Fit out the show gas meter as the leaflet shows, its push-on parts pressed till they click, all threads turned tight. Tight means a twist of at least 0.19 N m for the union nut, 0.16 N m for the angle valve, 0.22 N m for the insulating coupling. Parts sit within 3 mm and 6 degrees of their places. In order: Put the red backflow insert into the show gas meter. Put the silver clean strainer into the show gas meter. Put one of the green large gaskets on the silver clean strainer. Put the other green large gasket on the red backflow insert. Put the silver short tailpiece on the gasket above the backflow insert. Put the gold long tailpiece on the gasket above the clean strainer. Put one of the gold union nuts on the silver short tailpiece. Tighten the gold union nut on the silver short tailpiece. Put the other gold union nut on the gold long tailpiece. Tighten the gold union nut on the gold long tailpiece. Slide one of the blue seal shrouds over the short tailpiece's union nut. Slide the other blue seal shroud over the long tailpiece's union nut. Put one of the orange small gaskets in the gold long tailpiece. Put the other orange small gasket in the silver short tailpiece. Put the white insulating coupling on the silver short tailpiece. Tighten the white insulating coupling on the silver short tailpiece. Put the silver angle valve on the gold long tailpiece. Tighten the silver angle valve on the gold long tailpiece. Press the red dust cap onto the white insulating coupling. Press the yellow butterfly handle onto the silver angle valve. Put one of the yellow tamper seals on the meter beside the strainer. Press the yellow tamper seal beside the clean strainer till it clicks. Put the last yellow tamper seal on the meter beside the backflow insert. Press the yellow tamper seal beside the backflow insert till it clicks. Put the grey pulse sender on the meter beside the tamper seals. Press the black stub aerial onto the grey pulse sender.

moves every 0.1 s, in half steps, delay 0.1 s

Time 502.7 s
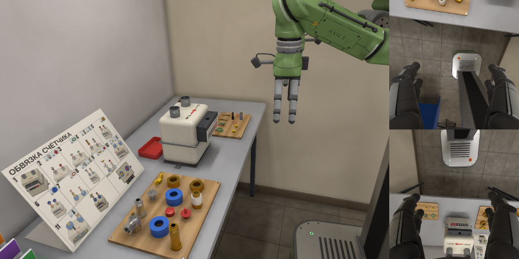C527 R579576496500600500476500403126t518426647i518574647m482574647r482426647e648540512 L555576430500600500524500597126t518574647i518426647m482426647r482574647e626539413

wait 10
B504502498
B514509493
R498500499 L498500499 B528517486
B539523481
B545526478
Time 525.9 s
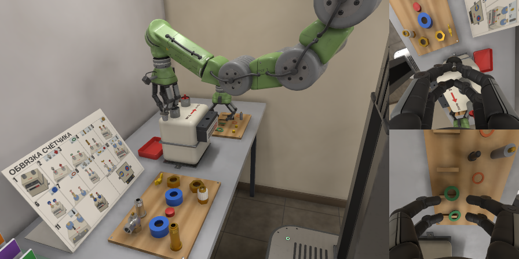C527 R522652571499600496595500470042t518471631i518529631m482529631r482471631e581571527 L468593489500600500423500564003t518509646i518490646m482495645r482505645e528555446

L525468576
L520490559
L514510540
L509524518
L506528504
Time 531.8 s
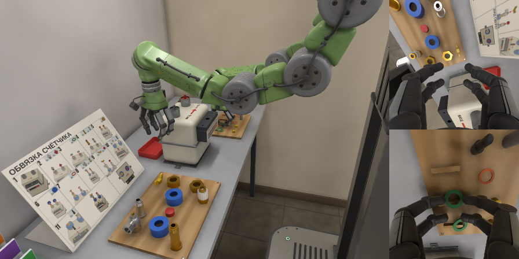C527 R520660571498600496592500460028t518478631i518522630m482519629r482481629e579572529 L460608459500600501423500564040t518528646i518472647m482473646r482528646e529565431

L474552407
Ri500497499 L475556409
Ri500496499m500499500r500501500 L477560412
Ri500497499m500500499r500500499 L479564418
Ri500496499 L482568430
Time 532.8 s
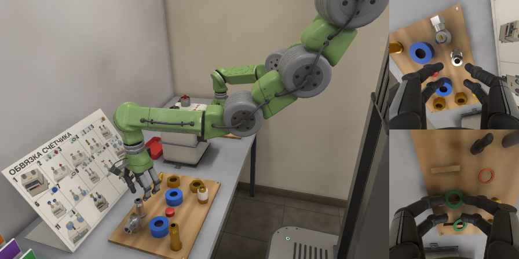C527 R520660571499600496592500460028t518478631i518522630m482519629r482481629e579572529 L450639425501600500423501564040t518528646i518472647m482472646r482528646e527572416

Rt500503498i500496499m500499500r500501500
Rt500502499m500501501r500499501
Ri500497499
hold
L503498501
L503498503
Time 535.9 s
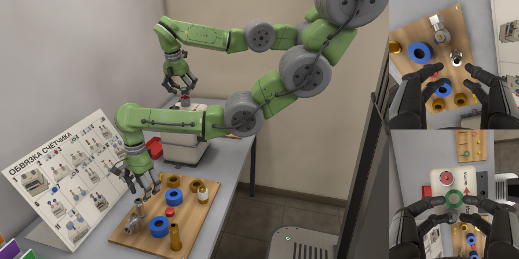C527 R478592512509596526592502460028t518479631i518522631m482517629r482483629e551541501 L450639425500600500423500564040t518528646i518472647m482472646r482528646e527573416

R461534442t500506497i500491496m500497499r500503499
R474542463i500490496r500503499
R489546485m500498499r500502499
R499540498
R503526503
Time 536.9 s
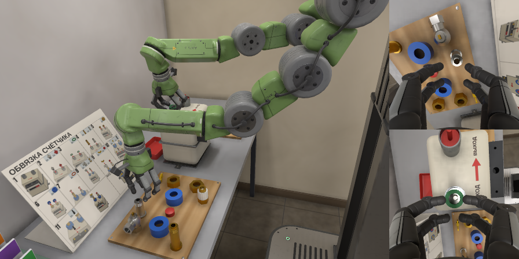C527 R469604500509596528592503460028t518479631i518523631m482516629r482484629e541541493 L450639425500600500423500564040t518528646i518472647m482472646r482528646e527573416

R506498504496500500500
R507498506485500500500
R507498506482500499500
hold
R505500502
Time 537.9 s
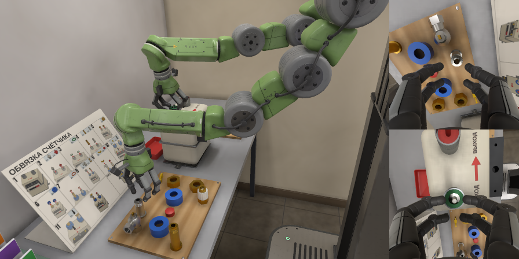C527 R470605501510598519592498460028t518478631i518522631m482517630r482483630e541542496 L450640425500600500423500564040t518528646i518472647m482472646r482528646e527573416

Rt500497500i500504500m500505500r500495500
Rt500494500i500506500m500508501r500492501
Rt500496500i500504499m500507501r500492501
Ri500501499m500505501
hold
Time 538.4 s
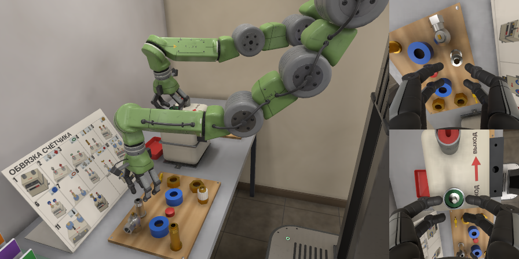C527 R470605501510598519592498460039t518473631i518528631m482525630r482475630e541542496 L450639425500600500423500564040t518528646i518472647m482472646r482528646e527573416

hold
Rm500501500
R505498502
R507498501
hold
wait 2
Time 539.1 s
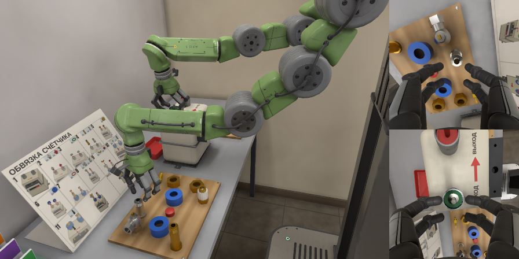C527 R470605501510598519592498460039t518473630i518527631m482527631r482473630e542543496 L450639425500600500423500564040t518528646i518472647m482472646r482528646e527573416

R501478497t500498500i500502500m500502500r500498500
R501458497
R510452504
R527458519500502500500
R551466544500516504500
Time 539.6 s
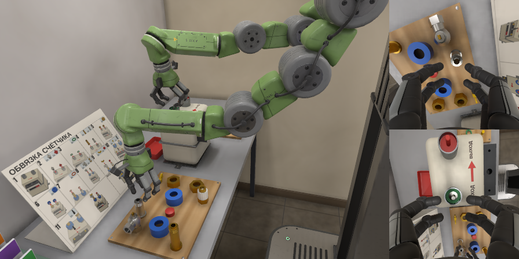C527 R471598501510598519592499460042t518471630i518529631m482529631r482472631e542540496 L450640425500600500423500564040t518528646i518472647m482472646r482528646e527573416

R571474566502532510500
R580486579500540511500
R581496581500542511500
R579508582500544511500
R575518582498544512500
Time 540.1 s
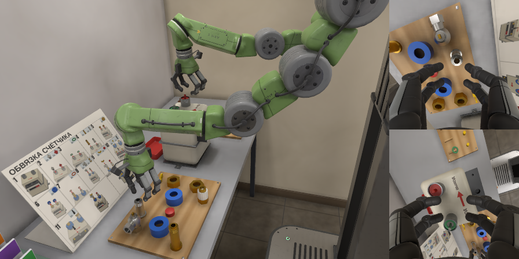C527 R490593520504599517575508434042t518471630i518529631m482529631r482471631e560548504 L450639425500600500423500564040t518528646i518472647m482472646r482528646e527573416

R572528581496544510500
R572538581496544510500
R567550578496542512500
R563558574495542513500e557550518
R553568567493542514500
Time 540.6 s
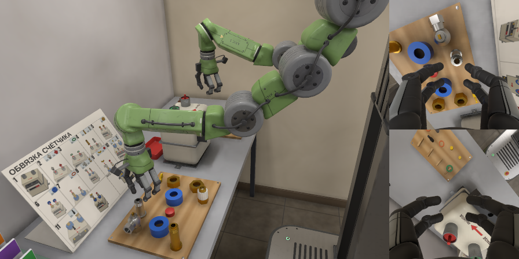C527 R508603541497599512542512410042t518471630i518529631m482529631r482471631e578562512 L450639425500600500423500564040t518528646i518472647m482472646r482528646e527573416

R545578562493542514500
R535586555491540515500
R527594545492540516500
R517600536490540517500
R509602527489538515500
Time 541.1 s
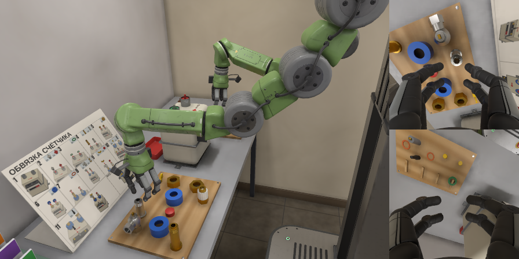C527 R517626555487599506503506400042t518471630i518529631m482529631r482471631e590576514 L450639425500600500423500564040t518528646i518472647m482472646r482528646e527573416

R499596518492528512500
R494586511497516508500
R492564506500506504500
R494544500
R497522499
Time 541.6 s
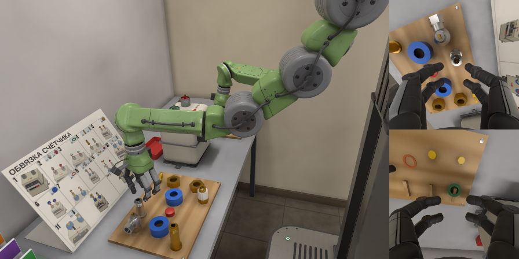C527 R516649559482598503485500401042t518471630i518529631m482529631r482471631e592583515 L450639425500600500423500564040t518528646i518472647m482472646r482528646e527573416

R501506497501500502500
hold
R502498499
hold
hold
R499500498
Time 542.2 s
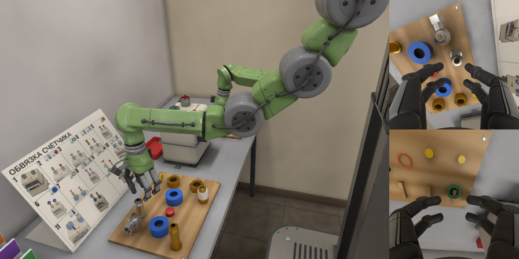C527 R515651559481598503485500401042t518471630i518529631m482529631r482471631e592583515 L450639425500600500423500564040t518528646i518472647m482472646r482528646e527573416

hold
R500498500
R500498500
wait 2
R500516500500506500500
R496532502500510500500
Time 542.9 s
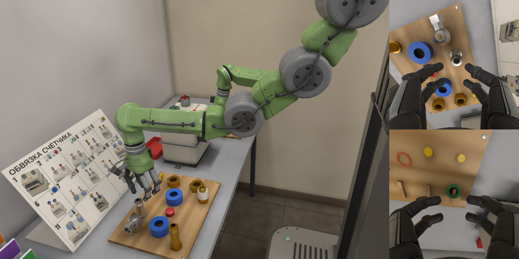C527 R515651559481598503485500401042t518471630i518529631m482529631r482471631e592583515 L450639425500600500423500564040t518528646i518472647m482472646r482528646e527573416

R496534502
R496526502501502502500
R498518501
R500512500t500504500i500497500m500497500r500503500
R500510500t500510500i500492500m500491500r500508500
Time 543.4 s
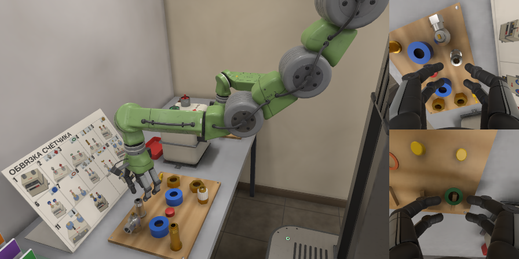C527 R513658560481598504480500402042t518471630i518529631m482529631r482471631e590584516 L450639425500600500423500564040t518528646i518472647m482472646r482528646e527573416

R500506500t500512500i500488500m500488500r500512500
Rt500501499i500498499m500498499r500502499
R502500499t500501499i500496498m500497498r500503498
hold
Rt500503500i500496499m500497499r500503499
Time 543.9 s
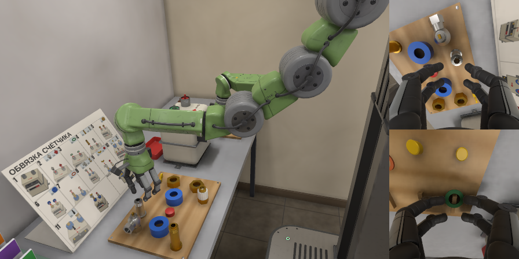C527 R513660559481598504480500402029t518478630i518523630m482521630r482479630e590584516 L450639425500600500423500564040t518528646i518472647m482472646r482528646e527573416

Rt500504499i500494498m500496499r500504499
Rt500505498i500493498m500496499r500504499
Rt500506498i500492498m500496499r500504499
Ri500491497m500497499r500503499
R502496499
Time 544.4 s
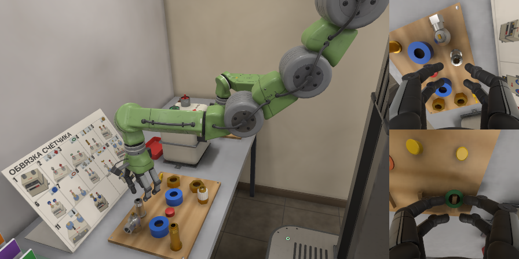C527 R513660560481598504480500402028t518479630i518523630m482516628r482484628e590584516 L450639425500600500423500564040t518528646i518472647m482472646r482528646e527573416

R502480499
R500458500
R497430499498500496500
R497410497497500493500
R491396493498500490500
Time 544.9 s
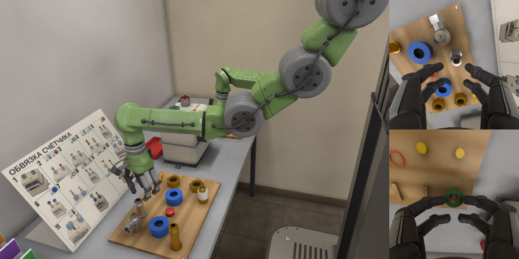C527 R513651559481598504480500402028t518479631i518522630m482514628r482485628e590583516 L450639425500600500423500564040t518528646i518472647m482472646r482528646e527573416

R487394488497500488500
R481392484497500488500
R475394482497500486500
R468396474497500486500e441438515 Le498500501
R459400469495500487500
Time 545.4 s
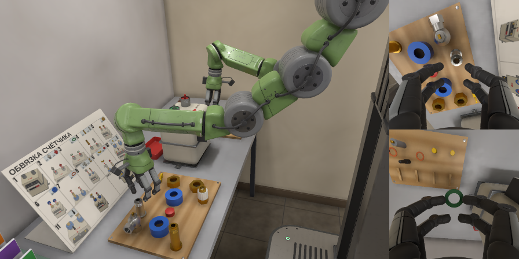C527 R509624556491600502480500402028t518479631i518522630m482514628r482486628e582574519 L450639425500600500423500564040t518528646i518472647m482472646r482528646e527573416

R452408462495500487500
R443416456497500486500
R434428449497498488500t500508497i500490497m500498500r500502500
R429444443497498488500
R425464438495500489500
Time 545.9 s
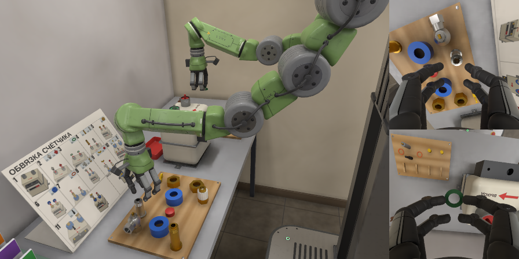C527 R495600545502600499480500402027t518479631i518522631m482514628r482486627e564556520 L450639425500600500423500564040t518528646i518472647m482472646r482528646e527573416

R426484442496500491500
R442506453
R461524468
R483534485
R498536496
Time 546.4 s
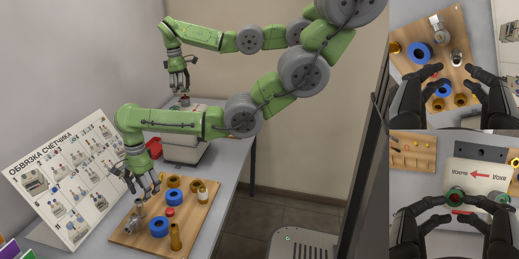C527 R477598532510599497480499402027t518480632i518522632m482512628r482487627e546546517 L450640425500600500423500564040t518528646i518472647m482472646r482528646e527573416

R504524500
hold
hold
hold
hold
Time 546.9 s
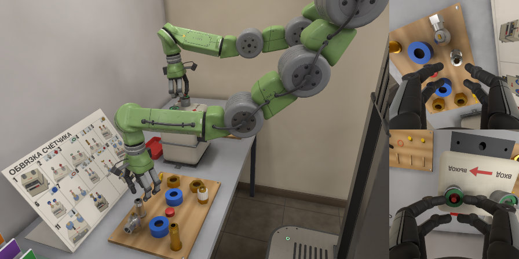C527 R477604531509600497480499402027t518480632i518522632m482512628r482487627e546549517 L450639425500600500423500564040t518528646i518472647m482472646r482528646e527573416

hold
R505498502
hold
hold
R504498500
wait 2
R503500501
hold
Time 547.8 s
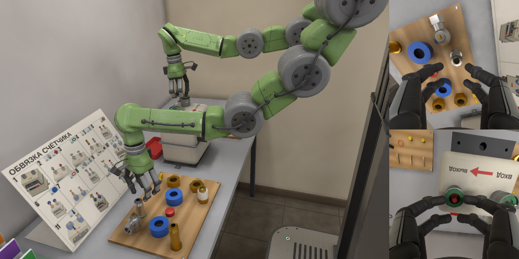C527 R477604531509600497480499402027t518480632i518522632m482512628r482487627e547549517 L450639425500600500423500564040t518528646i518472647m482472646r482528646e527573416

R503500501
R503500501
R503502501
R503502501t500505497i500492497
R502502499t500502499i500497499
